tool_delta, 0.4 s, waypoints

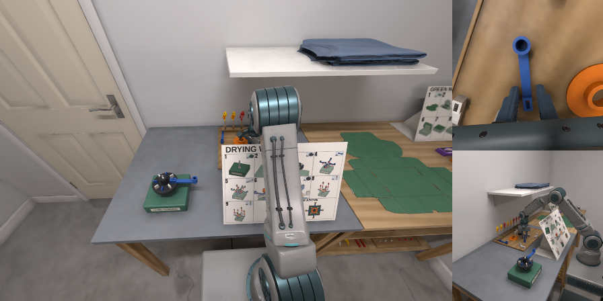R 137 594 614, 1 100 1, -58 0 82, 25. Base. Camera 616, 0 69 72, 100 0 0

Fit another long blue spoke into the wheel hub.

R500500499500500500481 B500500500
